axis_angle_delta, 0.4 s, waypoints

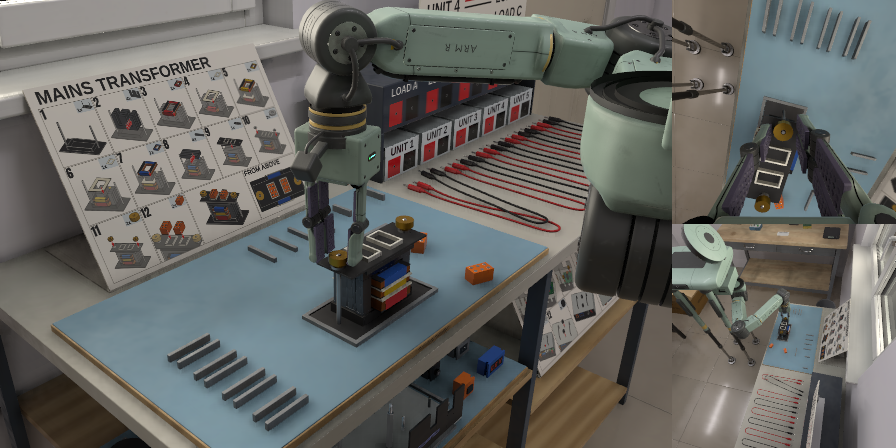R 575 -85 128, 0 0 -100, 99 11 0, 31. Base. Camera 171 516 512, 50 -74 -44, -83 -56 0

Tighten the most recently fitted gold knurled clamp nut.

position: 0.0 0.0 0.1; rotation: 0.00 0.00 1.00 51.9
